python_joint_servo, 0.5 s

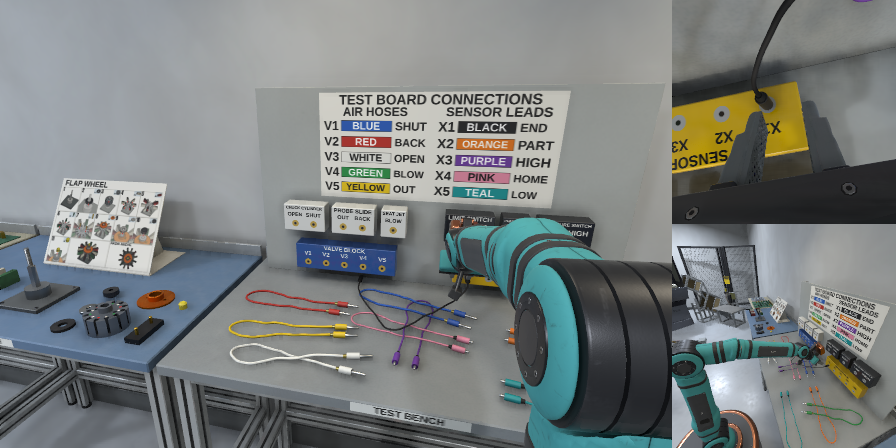R joints 0 0 109 -14 22 17, 808 -16 98, 76 -8 -65, 11 99 -1, 30. Base. Camera -167 163 563, 93 14 -33, 14 -99 -1
arm.servo_j([-0.006, -0.003, 1.911, -0.241, 0.379, 0.293])
arm.gripper.move(0.030)
base.move(0.000, 0.000, 0.000)

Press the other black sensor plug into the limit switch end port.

arm.servo_j([-0.204, 0.012, 1.911, -0.558, 0.421, 0.699])
arm.gripper.move(0.026)
